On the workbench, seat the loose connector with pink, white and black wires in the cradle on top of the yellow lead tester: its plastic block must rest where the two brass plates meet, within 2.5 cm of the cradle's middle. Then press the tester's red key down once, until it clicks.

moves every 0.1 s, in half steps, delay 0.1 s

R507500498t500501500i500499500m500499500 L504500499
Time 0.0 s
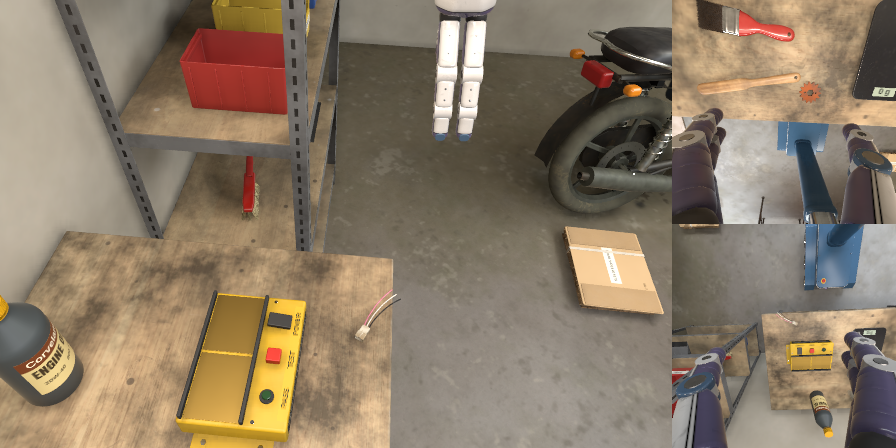C549 R531574361506600500492501400126t500425646i512574647m488574647e604542332 L489634188500600500509500600126t500575645i512426647m488426647e567539181

R504510499498510499500t500512500i500488500m500488500
R498538495499524497500
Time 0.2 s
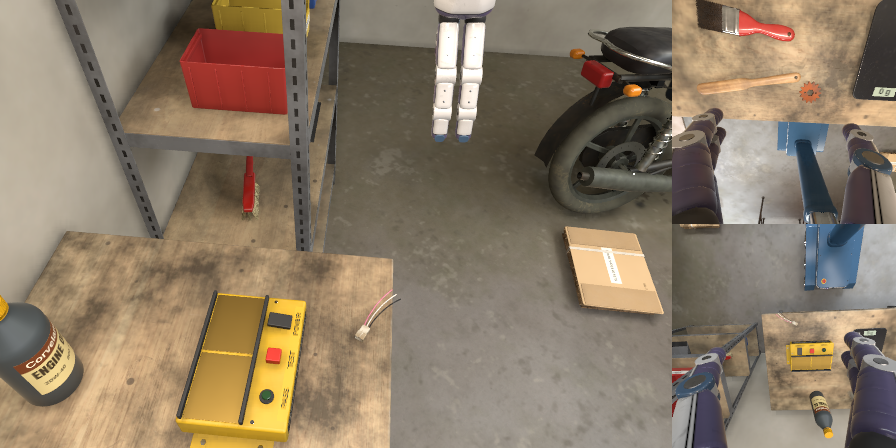C549 R531574361506600500491501400126t500426646i512573647m488573647e604542332 L488634188500600500509500600126t500575645i512426647m488426647e567539181

R492560493499534497500t500510499i500490499m500490499
R493566491500538500500t500507499i500490499m500490499
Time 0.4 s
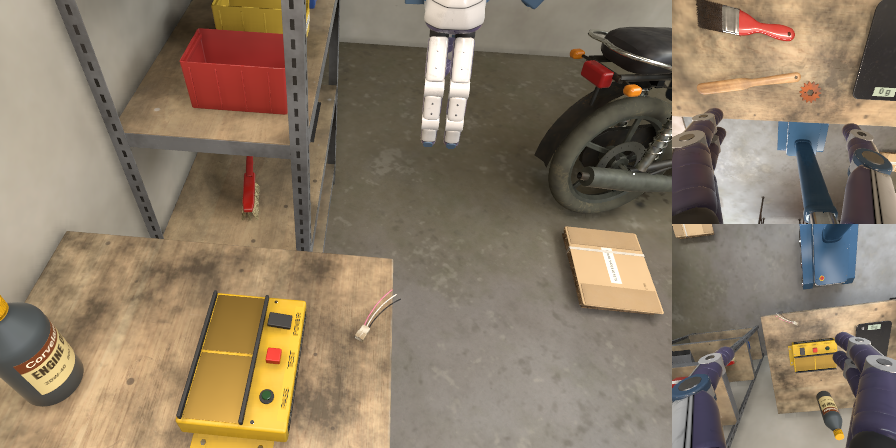C549 R529579360507600499481501402109t500436646i512562647m488562647e603542333 L488634188500600500509500600126t500575645i512426647m488426647e567539181

R495564492500538500500t500506500i500489500m500489500
R496558492502540501500t500506500i500488500m500488500
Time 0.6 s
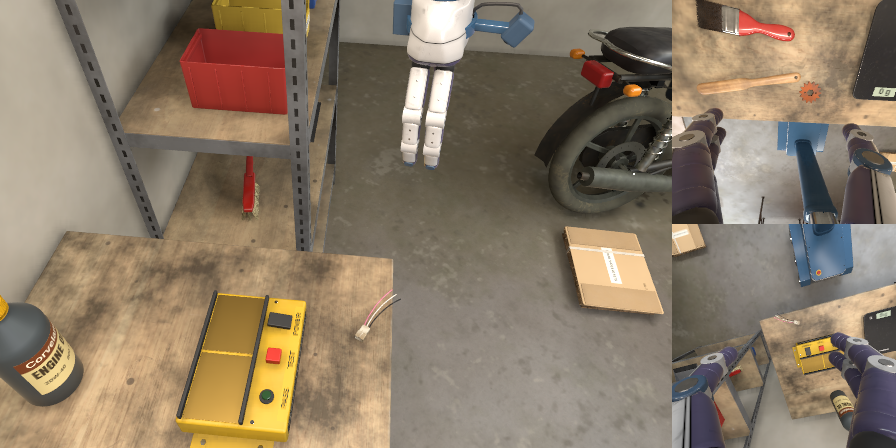C549 R528587359508600498467501405099t500440645i512557646m488557646e604543335 L488634188500600500509500600126t500575645i512426647m488426647e567539181

R496558492501540503500t500506500i500488500m500488500
R497558490501538503500t500507500i500488500m500488500
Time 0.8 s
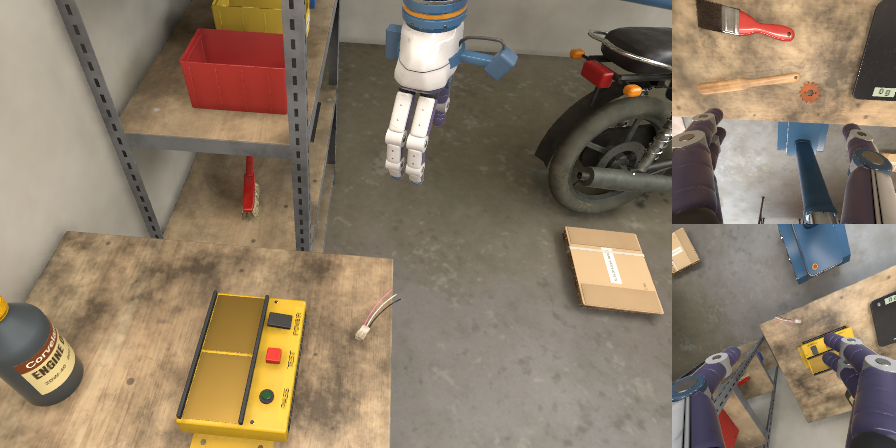C549 R526594359508600498454502411089t500444646i512550647m488550647e604545336 L488634188500600500509500600126t500575645i512426647m488426647e567539181

R499560491501538503500t500508500i500488500m500488500
R499560491503538503500t500509500i500488500m500488500
